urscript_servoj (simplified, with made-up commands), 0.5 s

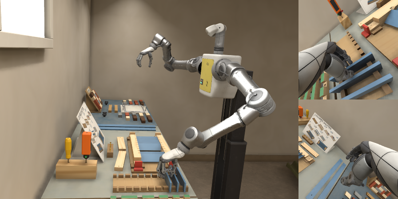R joints 40 77 -2 139 83 -96 50, 503 -322 1366, 0 0 -100, 98 21 0, 62, tips 12 12 134, 25 90 136, 6 89 136, -11 90 131. L joints -4 76 -41 102 19 -23 61, 469 537 891, 0 0 -100, -100 1 0, 20, tips 16 -32 134, 25 -68 136, 7 -69 136, -11 -44 71. Torso joints 906. Base. Camera 748 1664 1475, -14 -97 -18, -99 14 6
right: servoj([0.6971, 1.3363, -0.0325, 2.4228, 1.4433, -1.6830, 0.8782])
right: rq_move(104)
right: set_thumb([0.012, 0.012, 0.134])
right: set_index([0.025, 0.090, 0.136])
right: set_middle([0.006, 0.089, 0.136])
right: set_ring([-0.011, 0.090, 0.131])
left: servoj([-0.0712, 1.3242, -0.7163, 1.7788, 0.3264, -0.3954, 1.0627])
left: rq_move(206)
left: set_thumb([0.016, -0.032, 0.134])
left: set_index([0.025, -0.068, 0.136])
left: set_middle([0.007, -0.069, 0.136])
left: set_ring([-0.011, -0.044, 0.071])
set_torso([0.906])
set_base([0.000, 0.000, 0.0000])

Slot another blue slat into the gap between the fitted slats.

right: rq_move(103)
left: servoj([-0.0699, 1.3257, -0.7165, 1.7810, 0.3278, -0.3975, 1.0633])
left: rq_move(255)
left: set_thumb([0.017, -0.043, 0.135])
left: set_index([0.025, -0.058, 0.136])
left: set_middle([0.007, -0.057, 0.135])
set_base([0.000, 0.000, -0.0003])
